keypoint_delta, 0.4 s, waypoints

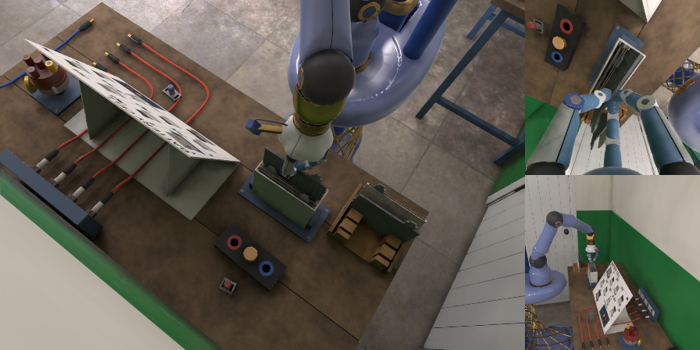R 110 631 309, 0 100 -3, 58 3 81, 0, tips 0 -10 146, 5 4 145, -5 4 145. Base. Camera 1629, 6 91 41, 100 -7 0

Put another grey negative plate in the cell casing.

R500510499490500488510500516t500521487i477486481m522486483 B500500500
